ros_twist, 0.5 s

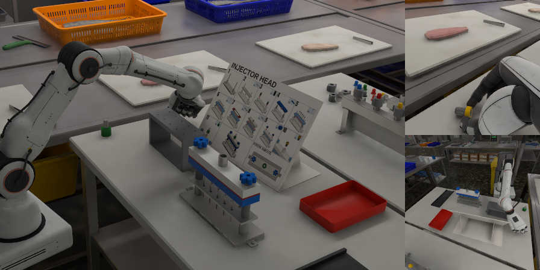R 757 128 872, -17 44 -88, 93 36 0, 7, tips 21 45 176, 22 85 178, 9 62 100, -14 57 88, -30 57 80. Base. Camera -518 -1332 1811, 62 63 -46, 72 -69 4

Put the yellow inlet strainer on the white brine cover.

twist: {linear: {x: -0.001, y: 0.001, z: 0.025}, angular: {x: 0.00, y: 0.00, z: 0.00}}
gripper: {position: 0.000}
thumb: {thumb_x: 0.000, thumb_y: 0.000, thumb_z: 0.000}
index: {index_x: 0.000, index_y: 0.000, index_z: 0.000}
middle: {middle_x: 0.000, middle_y: 0.000, middle_z: -0.009}
ring: {ring_x: 0.000, ring_y: 0.003, ring_z: -0.009}
little: {little_x: -0.001, little_y: 0.002, little_z: -0.005}
cmd_vel: {linear: {x: 0.000, y: 0.000}, angular: {z: 0.000}}
